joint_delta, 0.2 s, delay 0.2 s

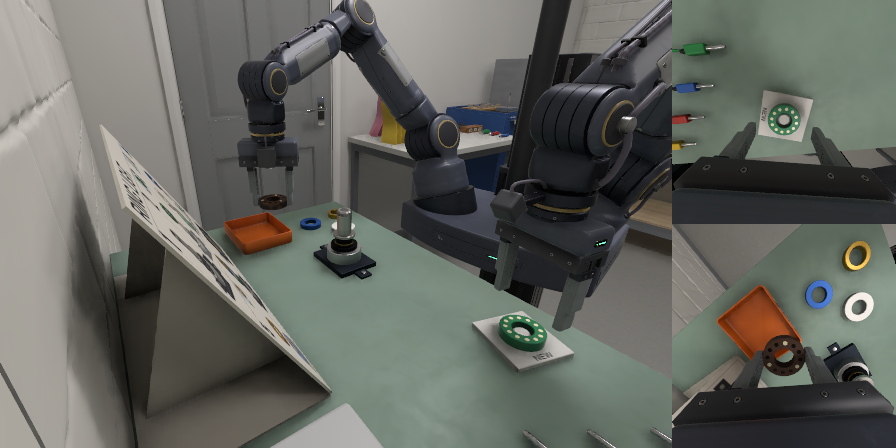R joints 14 30 17 85 -31 69 -37, 512 -277 978, -1 -1 -100, -76 65 0, 57. L joints -9 24 -4 105 -23 55 -1, 440 203 951, 0 0 -100, -35 -94 0, 79. Torso joints 503. Base. Camera 875 302 1223, -62 -67 -41, -73 68 0

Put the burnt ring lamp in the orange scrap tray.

R531539459469505461558495 L507524493520491454508500 B500500500
